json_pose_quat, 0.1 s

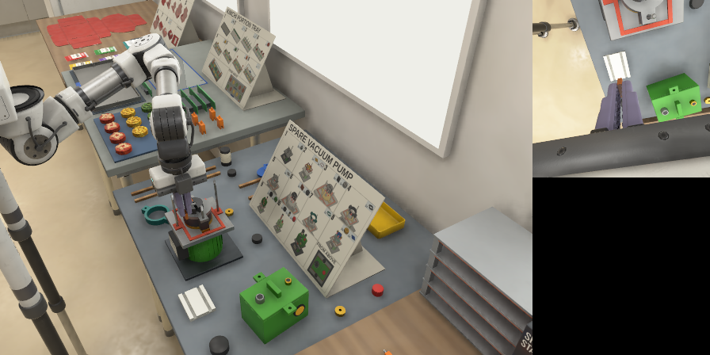R 504 -297 264, 0 0 -100, 100 -1 0, 5. Base. Camera 300 -1105 953, 37 71 -60, 88 -48 -3
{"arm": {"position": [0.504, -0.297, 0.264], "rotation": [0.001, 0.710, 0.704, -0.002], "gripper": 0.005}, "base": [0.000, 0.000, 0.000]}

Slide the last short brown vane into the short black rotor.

{"arm": {"position": [0.530, -0.257, 0.263], "rotation": [-0.001, 0.710, 0.705, 0.000], "gripper": 0.000}}
